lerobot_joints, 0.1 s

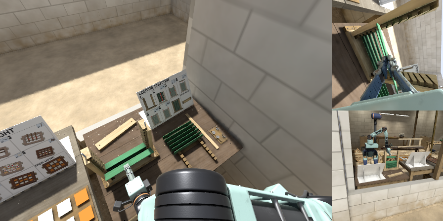R joints -54 54 2 121 59 -58 84, 481 313 245, 86 0 -51, 51 -1 86, 4. Torso joints 454. Base. Camera 225 285 948, 50 -34 -79, -55 -83 1
{"j1.pos": -53.8, "j2.pos": 54.0, "j3.pos": 2.5, "j4.pos": 120.7, "j5.pos": 58.6, "j6.pos": -58.4, "j7.pos": 83.9, "grip.pos": 3, "t1.pos": 453.9, "forward.pos": 0.0, "left.pos": 0.0, "turn_left.pos": 0.0}

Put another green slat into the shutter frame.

{"j1.pos": -52.2, "j2.pos": 55.9, "j3.pos": 1.6, "j4.pos": 119.0, "j5.pos": 54.7, "j6.pos": -57.8, "j7.pos": 85.4, "grip.pos": 0, "t1.pos": 453.9, "forward.pos": 0.0, "left.pos": -0.1, "turn_left.pos": 0.0}
